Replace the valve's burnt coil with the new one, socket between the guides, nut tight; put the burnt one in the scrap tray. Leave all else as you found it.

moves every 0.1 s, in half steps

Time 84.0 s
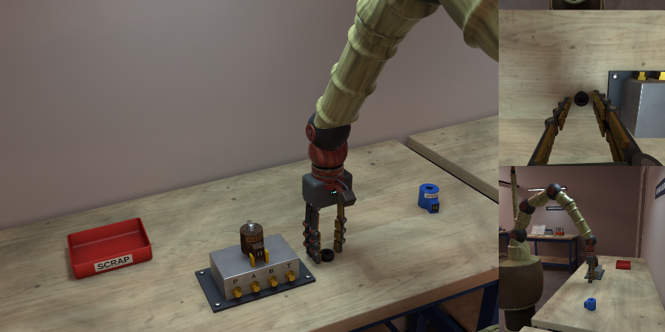C527 R534669481500600500408500460048e560518420

R495438494509500504500
R490418490515502506500
R486404489520502507500
R481398486523502509500
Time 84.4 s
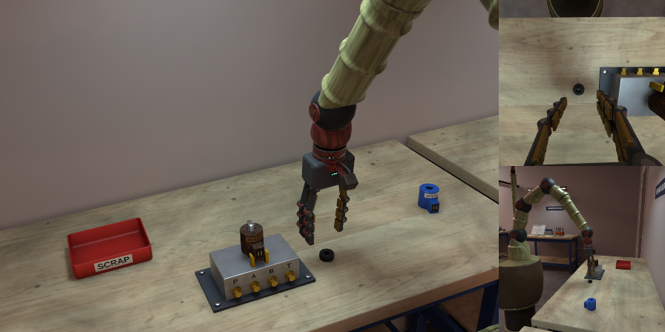C527 R532653480496599511408501461069e564507408

R474402481524502511500
R463414473524502511500
R449432462524502511500
R434456451526502512500
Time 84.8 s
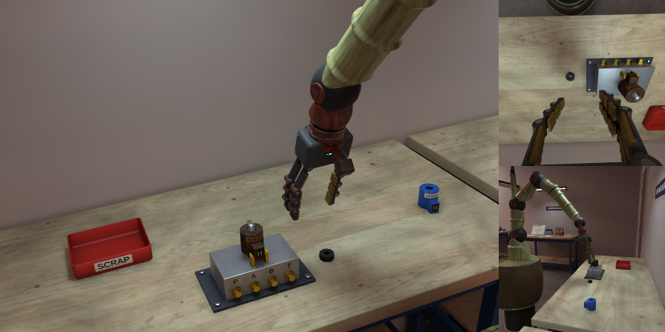C527 R524635474489595529407501462075e569497389

R423478443526502512500
R422496437523502509500
R424504441520502510500
R436512452518502509500
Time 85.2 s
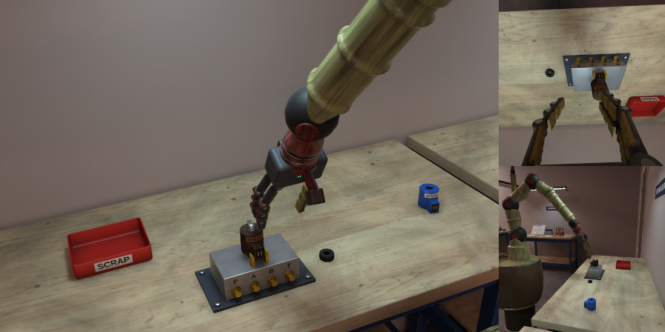C527 R507634463483587546407501464075e569500376

R447520468516500509500
R462534491510500507500
R475546514
R485548527
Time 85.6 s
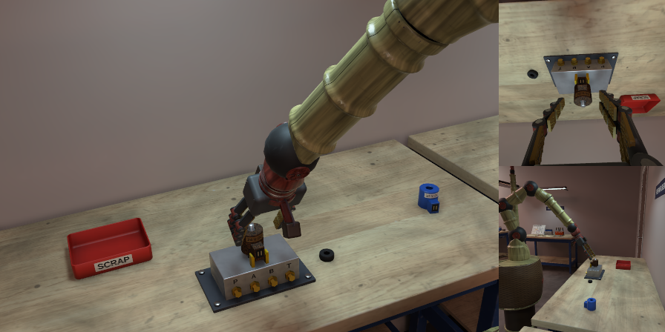C527 R497640460480582553407501464075e567512373

R491540528499500502460
R497528520500500500460
R502518514502500501460
R504508508
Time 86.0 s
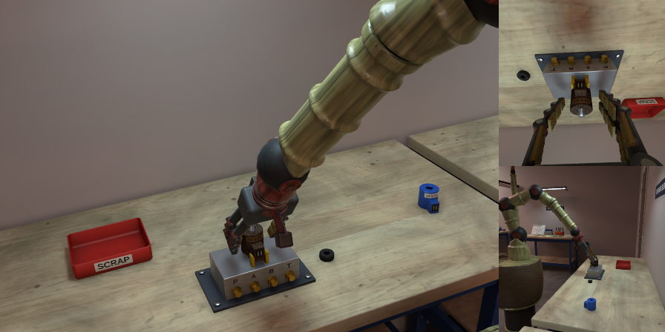C527 R495648464480582553407500464071e564517377

R505500504500500500461
hold
hold
hold
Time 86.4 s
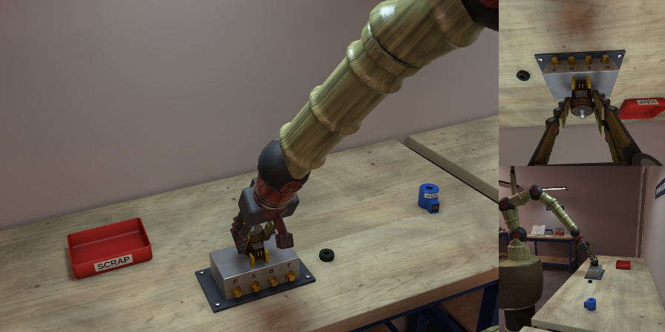C527 R495648465480583553407501464046e563517378

R504488501
R504476501
R502456501
R502442501
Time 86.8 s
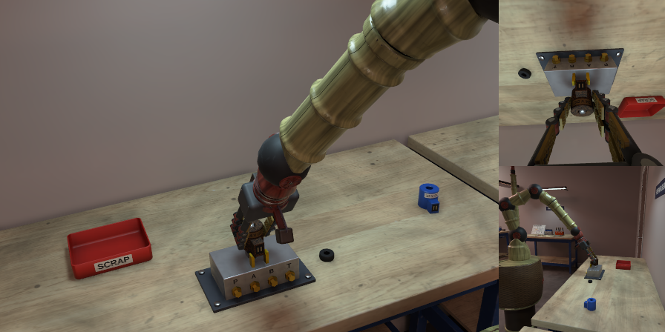C527 R495644465480582553407501464045e564514377

R502434501
R500432503
R498434503
R489440504
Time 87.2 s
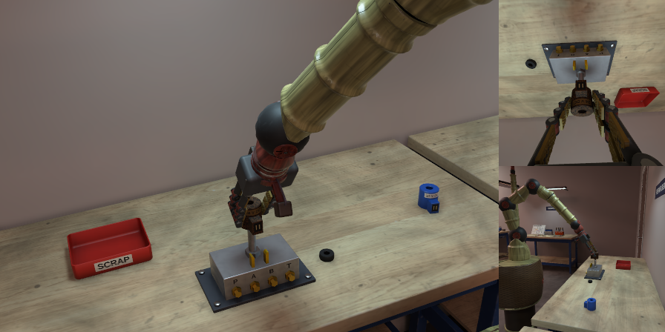C527 R495632465480582553407500464045e567506374

R471460509500498500500
R451482516
R431504523500496500500
R415514527500496503500
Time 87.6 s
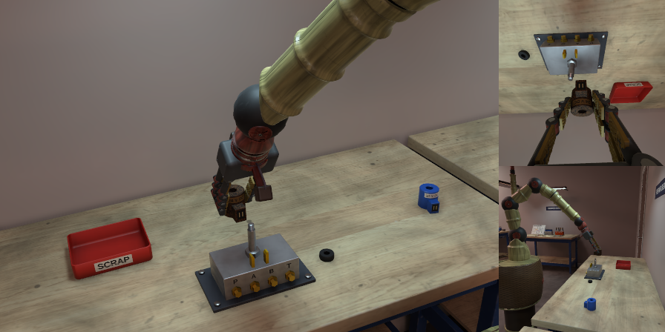C527 R485628468480583552407501463045e561505378

R409518529500494503500
R409518529502494501500
R407518531502494501500
R406518530502494504500
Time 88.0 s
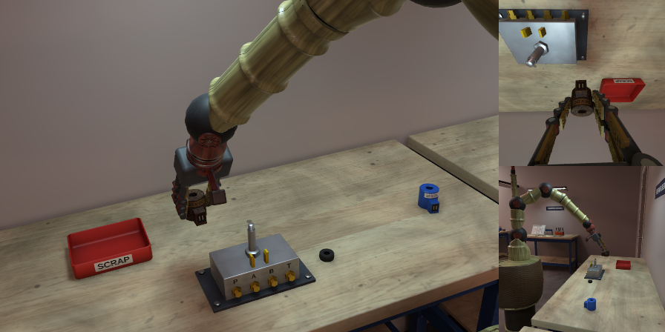C527 R465633475479583551408501460045e546513387

R406518530502494504500
R406518530500494503500
R406518530500494503500
R406520530503494502500
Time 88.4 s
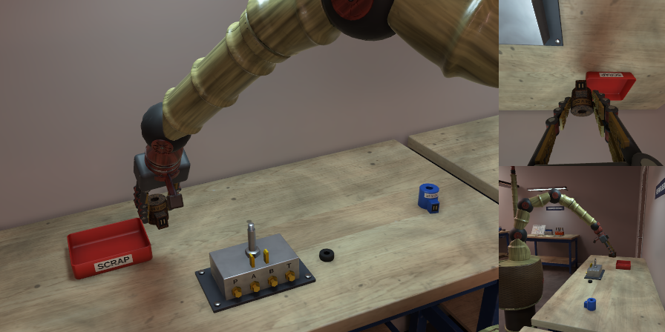C527 R444638482476583550410500456045e532523395

R409524529503494502500
R410528531500494503500
R413532530500494503500
R415534527502494504500
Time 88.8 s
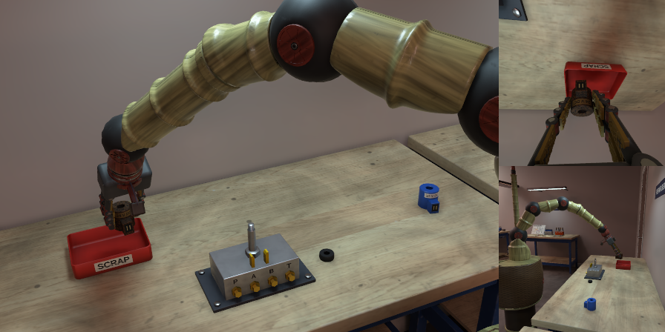C527 R427645488475583549411501454045e518537402

R427530521503494502500
R444524518
R463514513
R480508507500498503500
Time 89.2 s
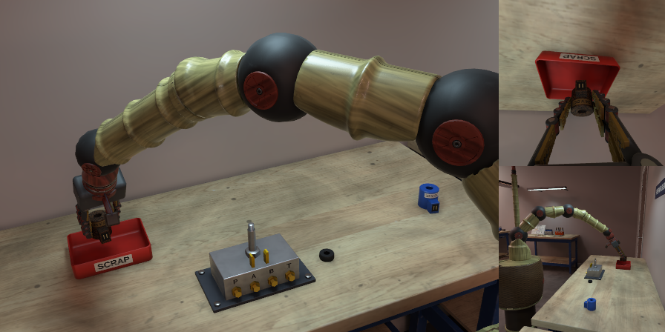C527 R411653493473583549413501451045e509549406

hold
R502494501
hold
hold
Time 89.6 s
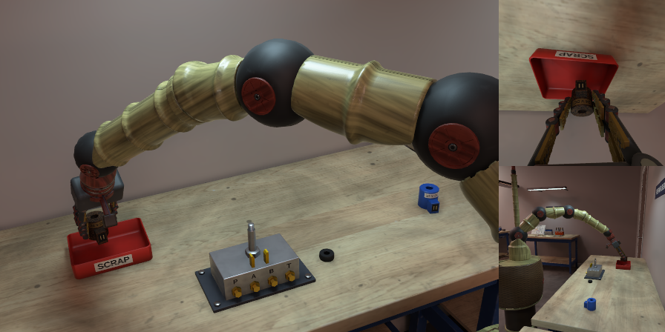C527 R410653493472583549413500450045e509550406

hold
hold
R506492499
R507492500
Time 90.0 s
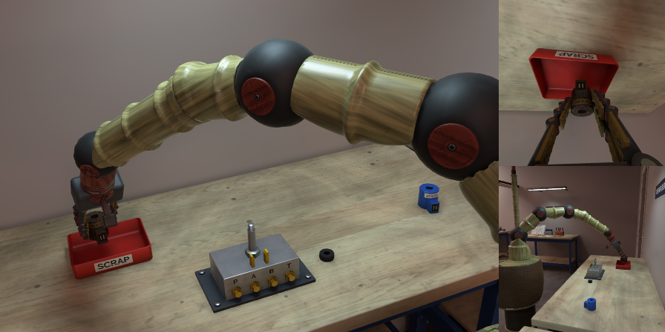C527 R410654493472583549413500450045e509550406

hold
hold
R503494500
hold
R508496503
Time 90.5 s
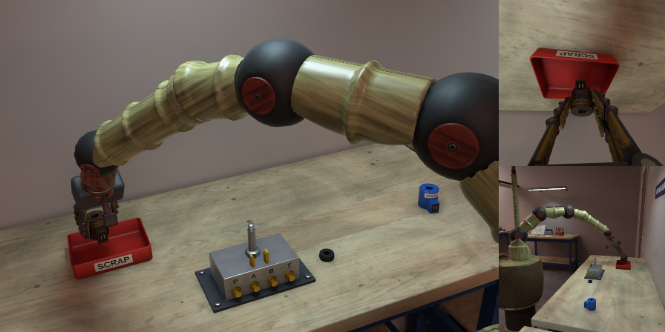C527 R410653494472583549413500450045e509550406

R515500506
R520512510
R520528513
R516540509
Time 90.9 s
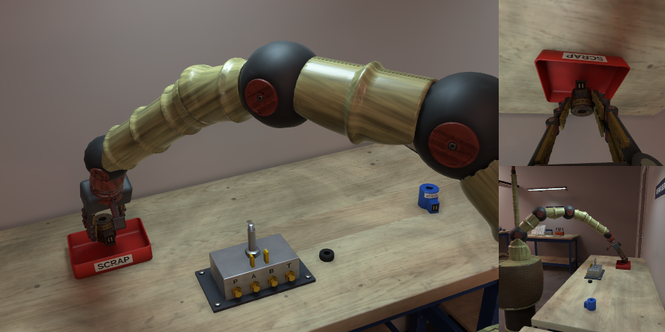C527 R414658496472583549413500450045e510552408

R508540503
R503530500502500501500
R502518497
R505510496
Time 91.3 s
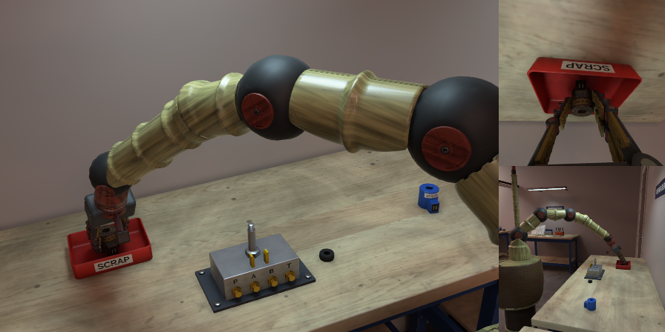C527 R414665496472582549413500450045e509556409

hold
hold
hold
R503498500500500500519
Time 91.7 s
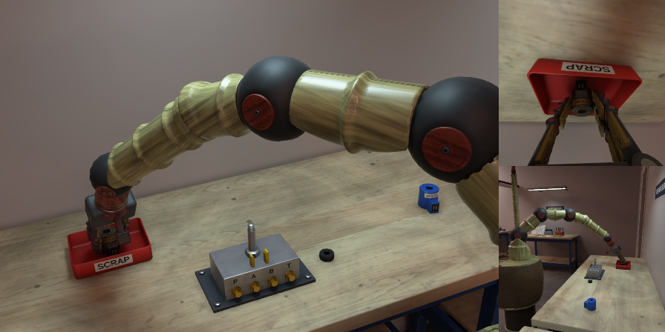C527 R414666496472582549413500450045e509557409

hold
hold
hold
hold
hold
